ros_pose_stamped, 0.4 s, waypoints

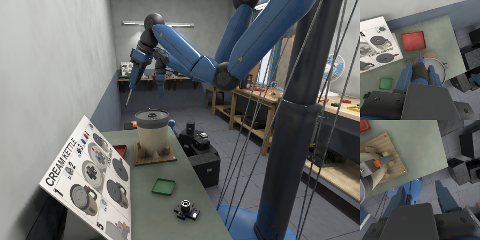R 469 -361 257, 0 0 -100, -7 -100 0, 65. L 578 -76 392, 40 -23 -89, -36 -93 8, 33. Base. Camera 480 738 507, -10 -93 -35, -99 11 1
right_pose: {position: {x: 0.4688, y: -0.3615, z: 0.2572}, orientation: {x: 0.999, y: -0.034, z: 0.001, w: 0.000}}
right_gripper: {position: 0.0654}
left_pose: {position: {x: 0.5779, y: -0.0758, z: 0.3915}, orientation: {x: 0.956, y: -0.172, z: 0.222, w: 0.080}}
left_gripper: {position: 0.0332}
base: {forward: 0.0000, left: 0.0000, turn_left: 0.000}

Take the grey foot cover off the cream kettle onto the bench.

right_pose: {position: {x: 0.4805, y: -0.3135, z: 0.2583}, orientation: {x: 1.000, y: -0.011, z: 0.004, w: 0.003}}
left_pose: {position: {x: 0.5897, y: 0.0678, z: 0.4073}, orientation: {x: 0.925, y: -0.076, z: 0.367, w: 0.070}}
left_gripper: {position: 0.0003}
base: {forward: 0.0000, left: -0.0001, turn_left: 0.000}
